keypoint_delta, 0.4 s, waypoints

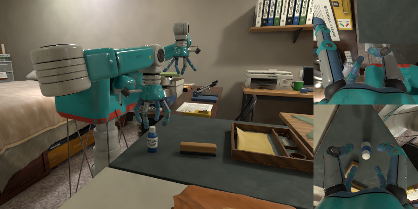R -16 205 623, 1 100 0, 36 0 93, 73, tips 0 -43 123, 42 0 123, 0 43 123, -43 0 123. L 125 69 1036, 1 100 0, 43 -1 -90, 18, tips 0 16 123, 94 0 110, 0 -16 123, -93 0 111. Base. Camera 1095, 0 23 97, 100 0 0

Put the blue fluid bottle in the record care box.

R504555502501501504498500496i500500500m500500500r500500500 L500500500502500496498500504t500500500i503500498m500500500r497500497 B500500500
